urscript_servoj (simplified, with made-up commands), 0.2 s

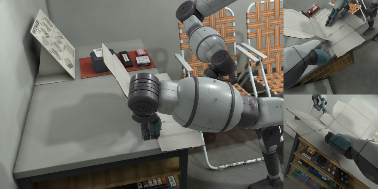R joints 75 37 -97 122 -7 -81 93, 565 4 753, 27 3 -96, 96 9 28, 52, tips 73 112 84, 38 177 120, 7 191 124. L joints 68 26 -23 71 61 -102 -78, 790 280 836, 3 22 -98, 10 97 22, 0, tips 36 -102 108, 37 -177 119, 8 -50 80. Torso joints 470. Base. Camera 956 1006 1470, -17 -85 -50, -97 23 -6
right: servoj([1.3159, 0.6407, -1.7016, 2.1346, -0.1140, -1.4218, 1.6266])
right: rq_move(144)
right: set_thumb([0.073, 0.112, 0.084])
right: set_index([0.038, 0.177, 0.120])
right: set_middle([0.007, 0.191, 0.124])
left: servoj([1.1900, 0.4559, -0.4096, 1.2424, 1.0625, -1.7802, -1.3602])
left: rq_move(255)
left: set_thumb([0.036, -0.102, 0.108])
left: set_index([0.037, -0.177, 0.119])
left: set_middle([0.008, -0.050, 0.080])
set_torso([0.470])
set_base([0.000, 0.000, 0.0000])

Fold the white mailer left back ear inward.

right: servoj([1.3270, 0.6404, -1.6920, 2.1220, -0.0282, -1.4028, 1.6028])
right: rq_move(176)
right: set_thumb([0.075, 0.112, 0.084])
right: set_index([0.036, 0.170, 0.127])
right: set_middle([0.008, 0.178, 0.137])
left: servoj([1.1428, 0.5067, -0.4333, 1.4312, 1.0818, -1.8017, -1.1785])
left: set_thumb([0.036, -0.103, 0.108])
left: set_index([0.039, -0.178, 0.119])
set_torso([0.468])
set_base([0.000, 0.000, -0.0004])
